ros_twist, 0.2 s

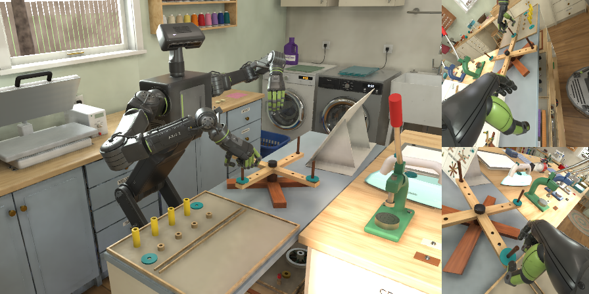R 474 -212 130, -10 22 -97, 91 42 0, 30, tips 15 16 107, 16 79 108, 6 43 74, -10 40 66, -21 39 60. L 317 290 205, -1 0 -100, -46 89 0, 72, tips 15 -3 124, 21 -90 125, 4 -90 126, -12 -91 121, -28 -93 108. Base. Camera 1088 -1209 663, -54 76 -36, 82 57 -2

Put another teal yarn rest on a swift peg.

right_twist: {linear: {x: -0.005, y: -0.054, z: 0.128}, angular: {x: -0.04, y: -0.02, z: 0.06}}
right_gripper: {position: 0.031}
right_thumb: {thumb_x: 0.000, thumb_y: 0.000, thumb_z: 0.000}
right_index: {index_x: 0.000, index_y: 0.000, index_z: 0.000}
right_middle: {middle_x: 0.000, middle_y: 0.000, middle_z: 0.000}
right_ring: {ring_x: 0.000, ring_y: 0.000, ring_z: 0.000}
right_little: {little_x: 0.000, little_y: 0.000, little_z: 0.000}
left_twist: {linear: {x: 0.000, y: 0.000, z: 0.000}, angular: {x: 0.00, y: 0.00, z: 0.00}}
left_gripper: {position: 0.072}
left_thumb: {thumb_x: 0.000, thumb_y: 0.000, thumb_z: 0.000}
left_index: {index_x: 0.000, index_y: 0.000, index_z: 0.000}
left_middle: {middle_x: 0.000, middle_y: 0.000, middle_z: 0.000}
left_ring: {ring_x: 0.000, ring_y: 0.000, ring_z: 0.000}
left_little: {little_x: 0.000, little_y: 0.000, little_z: 0.000}
cmd_vel: {linear: {x: 0.000, y: 0.000}, angular: {z: 0.00}}
